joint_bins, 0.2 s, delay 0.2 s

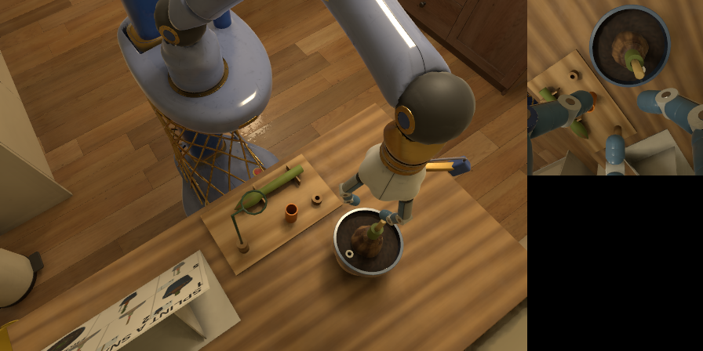R joints -32 45 -50 65 33 84 52, 611 57 290, -1 -1 -100, 43 -90 0, 43, tips 0 -30 146, 26 15 147, -26 15 146. Torso joints 583. Base. Camera 700 -198 843, -38 21 -90, 58 82 -5

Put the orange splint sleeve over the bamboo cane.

110 116 114 162 127 112 135 78 128 128 128 128 128 128 128 128 128 127 128 128 128
